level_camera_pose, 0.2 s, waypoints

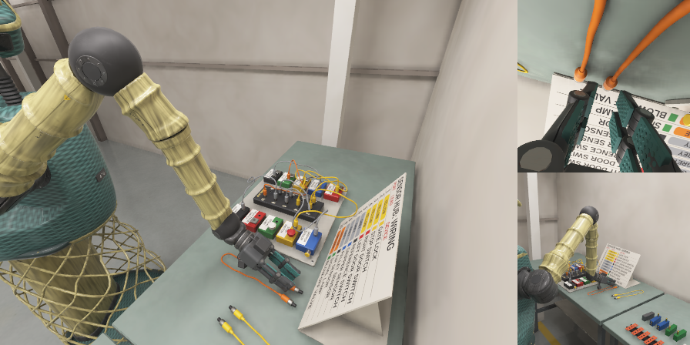R 52 607 417, 76 46 -46, 52 0 85, 27. Base. Camera 1510, -3 52 85, 100 5 0
R513652354576546454552500585027 B500500500

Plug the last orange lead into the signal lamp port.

R513655354576546454552500585027
